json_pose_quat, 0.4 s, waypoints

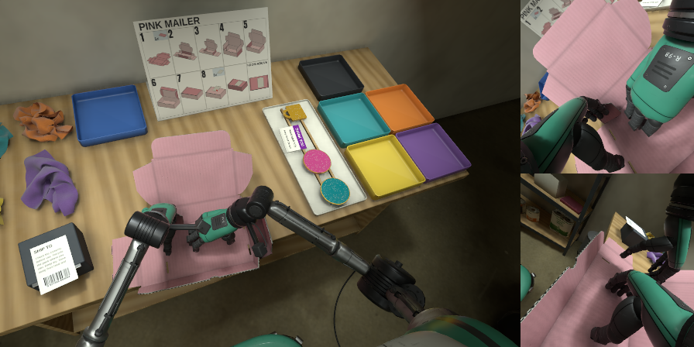R 458 19 817, 1 1 -100, 14 99 1, 74, tips 15 2 124, 21 91 125, 4 91 126, -12 91 122, -28 93 108. L 503 120 859, -16 5 -99, -95 26 17, 78, tips 15 0 124, 21 -93 125, 4 -93 125, -13 -94 121, -28 -95 107. Base. Camera 182 103 1654, 45 -29 -84, -35 -93 13
{"right": {"position": [0.458, 0.019, 0.817], "rotation": [0.004, 0.070, 0.997, 0.007], "gripper": 0.074, "thumb": [0.015, 0.002, 0.124], "index": [0.021, 0.091, 0.125], "middle": [0.004, 0.091, 0.126], "ring": [-0.012, 0.091, 0.122], "little": [-0.028, 0.093, 0.108]}, "left": {"position": [0.503, 0.120, 0.859], "rotation": [0.049, 0.604, -0.793, -0.070], "gripper": 0.078, "thumb": [0.015, 0.000, 0.124], "index": [0.021, -0.093, 0.125], "middle": [0.004, -0.093, 0.125], "ring": [-0.013, -0.094, 0.121], "little": [-0.028, -0.095, 0.107]}, "base": [0.000, 0.000, 0.000]}

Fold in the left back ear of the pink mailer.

{"right": {"position": [0.457, 0.018, 0.808], "rotation": [0.000, 0.068, 0.998, 0.007], "gripper": 0.059, "thumb": [0.013, 0.012, 0.125], "middle": [0.005, 0.089, 0.126], "ring": [-0.013, 0.091, 0.122]}, "left": {"position": [0.505, 0.121, 0.857], "rotation": [0.050, 0.603, -0.793, -0.070], "thumb": [0.015, -0.001, 0.124], "index": [0.021, -0.094, 0.125]}}
